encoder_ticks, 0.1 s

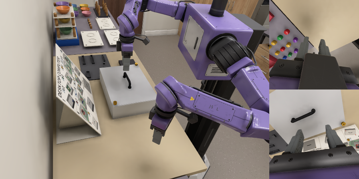R joints 98 15 88 95 -47 -109 115, 440 33 232, -1 0 -100, -1 100 0, 60. L joints 133 111 49 130 -57 -123 32, 340 421 173, 0 0 -100, -57 -82 0, 30. Torso joints 786. Base. Camera 515 856 740, -12 -77 -62, -99 9 8
3162,2216,3049,3131,1513,810,3351,60,3566,3305,2607,3522,1395,643,2410,30,786,0,0,2048

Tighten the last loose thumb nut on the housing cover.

done
